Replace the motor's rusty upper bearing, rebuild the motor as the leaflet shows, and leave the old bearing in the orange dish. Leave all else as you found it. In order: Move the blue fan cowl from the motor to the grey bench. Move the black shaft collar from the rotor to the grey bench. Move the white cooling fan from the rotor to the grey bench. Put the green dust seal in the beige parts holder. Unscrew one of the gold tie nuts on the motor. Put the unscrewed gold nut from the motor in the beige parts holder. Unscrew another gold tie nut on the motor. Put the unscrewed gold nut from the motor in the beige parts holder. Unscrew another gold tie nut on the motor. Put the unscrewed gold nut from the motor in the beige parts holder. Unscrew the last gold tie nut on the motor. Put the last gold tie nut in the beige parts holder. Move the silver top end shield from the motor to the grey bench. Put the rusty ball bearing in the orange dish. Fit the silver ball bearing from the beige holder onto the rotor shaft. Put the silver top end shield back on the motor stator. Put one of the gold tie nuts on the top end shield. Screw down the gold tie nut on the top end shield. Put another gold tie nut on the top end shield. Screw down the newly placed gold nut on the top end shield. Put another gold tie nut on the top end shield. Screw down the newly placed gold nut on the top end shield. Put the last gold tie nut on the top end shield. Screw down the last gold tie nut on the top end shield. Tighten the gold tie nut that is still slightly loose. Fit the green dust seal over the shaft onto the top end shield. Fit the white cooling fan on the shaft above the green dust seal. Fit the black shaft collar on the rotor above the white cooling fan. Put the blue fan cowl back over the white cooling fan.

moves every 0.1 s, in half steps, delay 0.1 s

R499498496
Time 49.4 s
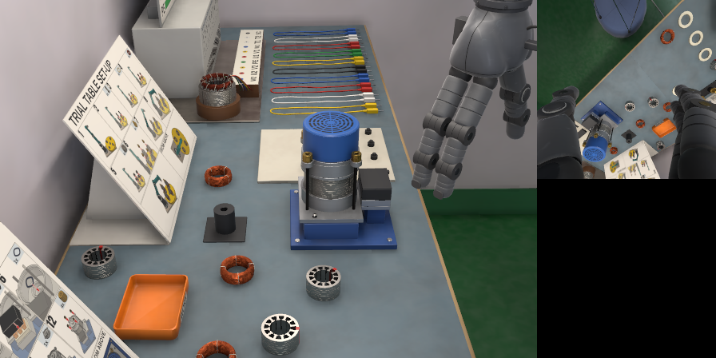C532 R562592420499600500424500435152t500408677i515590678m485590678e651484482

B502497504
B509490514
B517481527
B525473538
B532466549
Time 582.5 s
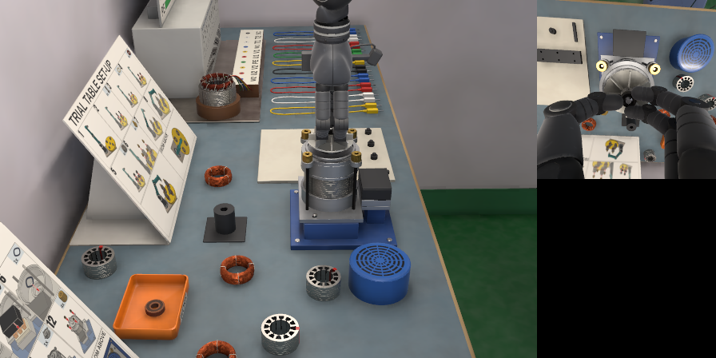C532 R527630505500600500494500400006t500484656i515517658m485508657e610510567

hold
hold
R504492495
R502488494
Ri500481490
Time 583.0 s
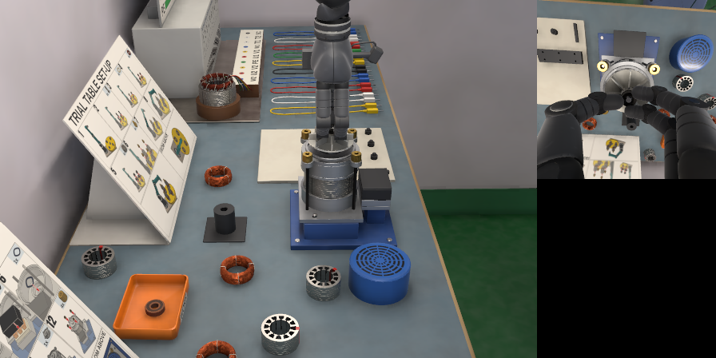C532 R527629505500600500494500400006t500484657i515517660m485508657e611509567

hold
hold
Rt500509495i500490495m500495497
R501496496t500501500i500499500m500499500
Rt500499500i500501500m500501500
Rt500498500i500502500m500503500
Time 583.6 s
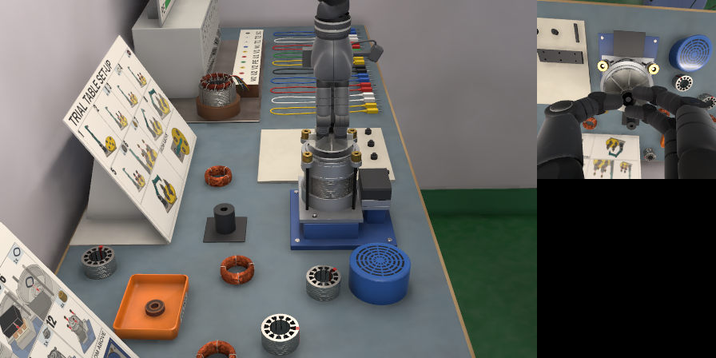C532 R527628505500600500494500400008t500483658i515518661m485508658e611509566

Rt500497499i500503499m500504499
Rt500493500i500507499m500512500
Rt500492502i500508500m500515502
Rt500495501i500505500
Rt500499501i500500501m500505502
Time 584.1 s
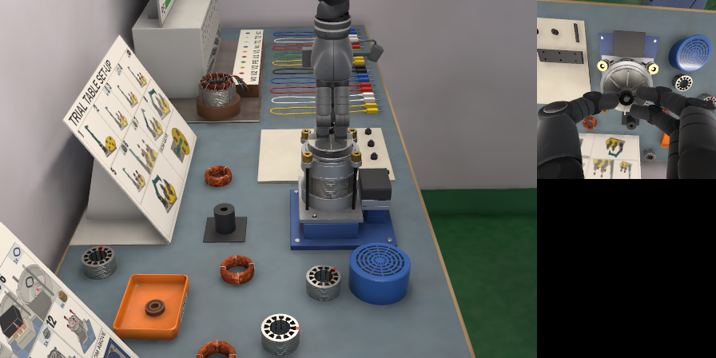C532 R527628505500600500494500400026t500475658i515525660m485521658e611509566

Rt500501500i500498500
R501500496m500499501
R501502496
R501502496i500499500
R501500496
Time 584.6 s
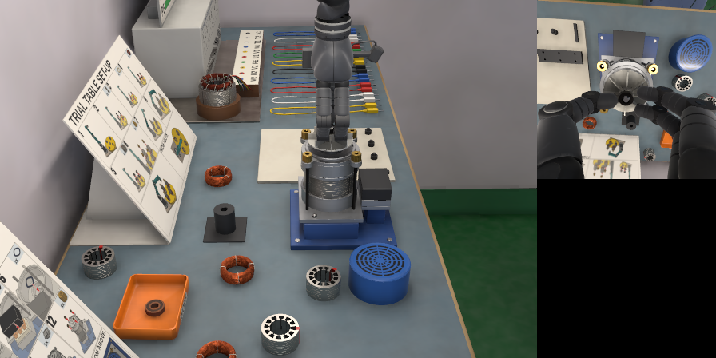C532 R527629505500600500494500400027t500475659i515524660m485524660e610509566

hold
hold
Rt500505500i500495500m500495500
hold
Ri500495500m500495500
Rt500498500i500495500m500495500
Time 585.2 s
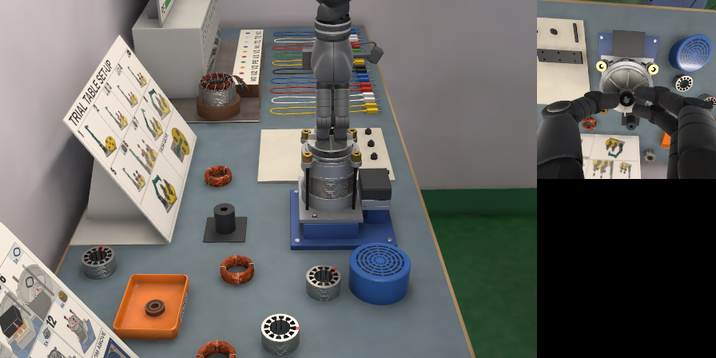C532 R527629505500600500494500400017t500479659i515519660m485519660e610509566

Ri500495500m500495500
Ri500495500m500495500
Ri500495500m500495500
Ri500495500m500495500
Ri500500499m500495500
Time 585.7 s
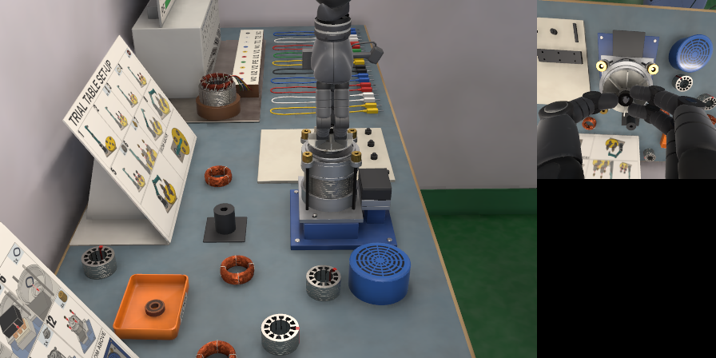C532 R527629505500600500494500400014t500476659i515513661m485512660e610509566

Rt500503499i500499499m500500499
Rt500510496i500494497m500495497
Rt500516492i500488494m500491494
R501500496t500515492i500487493m500489493
R501504496t500515493i500486493m500489494
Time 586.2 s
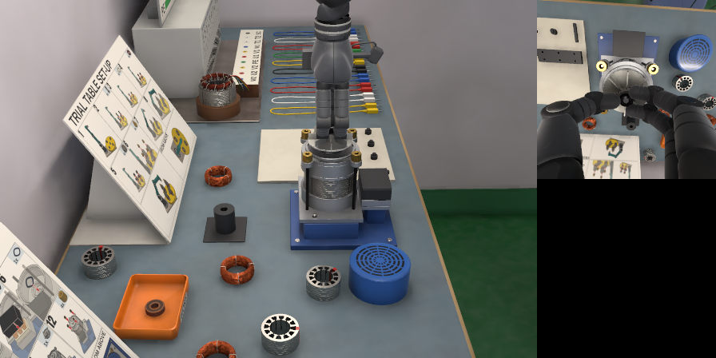C532 R527629505500600500494500400008t500480657i515512660m485509659e610510566

R501508496t500515493i500485493m500489494
R501512498t500517492i500484492m500487494
R501514498t500518490i500483491m500486493
R501518498t500519490i500482491m500486492
Rt500520490i500483492m500486492
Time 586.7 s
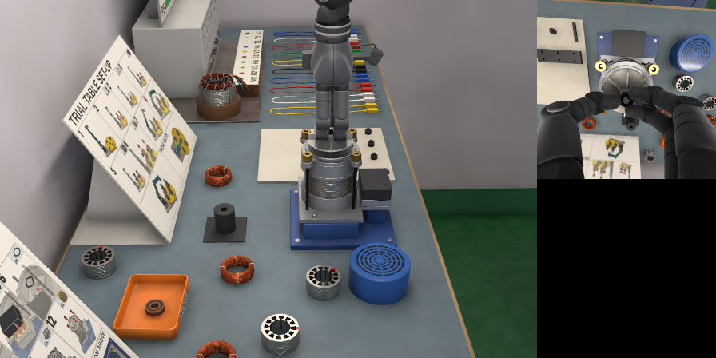C532 R527630505499600500494500400007t500480657i515512658m485508658e610510567

R503518499
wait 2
R503512497
R503508497
R501502498
R503496497
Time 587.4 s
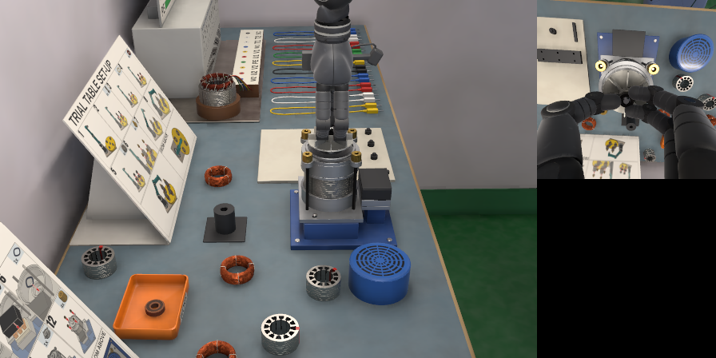C532 R527630505500600500494500400007t500480657i515512659m485508659e610510567

R503492497e503496499
R501490496t500519489i500482490m500485491e503494499
hold
Rt500516490i500483490m500486490
Rt500518489i500482489m500484489
hold
R501494496
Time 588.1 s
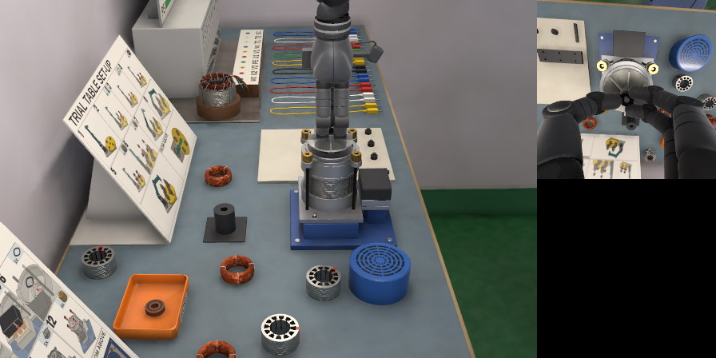C532 R527629505500600501494501400007t500481658i515512660m485509660e610509566

R501492496
R501490496
R501488496
hold
hold
hold
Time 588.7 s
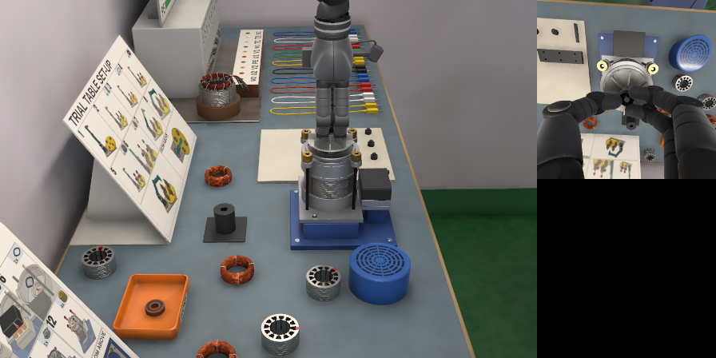C532 R527628505500600501494501400007t500481658i515512661m485509661e610509566

Rt500510495i500490495m500492495
Rt500500499i500499500m500499500
Rt500498500i500501500m500502500
Rt500497499i500503499m500503499
Rt500497499i500504499m500504499
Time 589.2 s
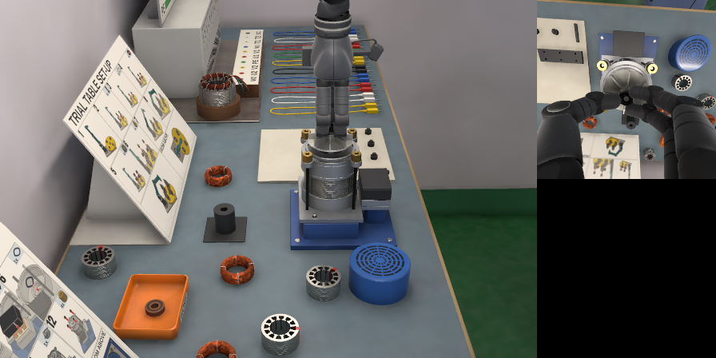C532 R527627505499600501494500400009t500479658i515513661m485510661e611508566

Rt500493500i500510500m500512500
Ri500509500m500512500
Rt500498501
Rt500501501
hold
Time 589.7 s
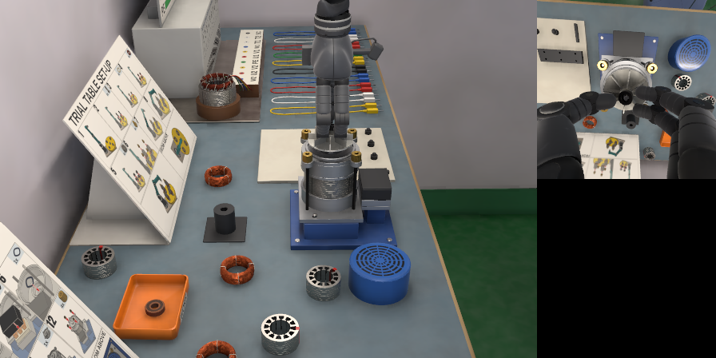C532 R527627505500600500494500400027t500473658i515523660m485523660e611508566

R501494498
R501486498
R501476496
R501468496
R501468496
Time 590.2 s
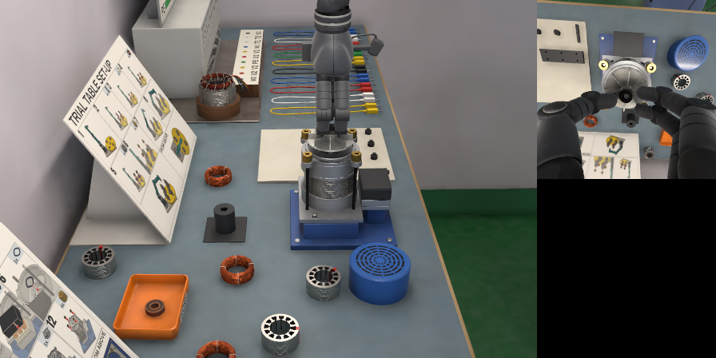C532 R527624505500600500494500400026t500475659i515524660m485523660e612507566

R501476498
R501486498
hold
hold
hold
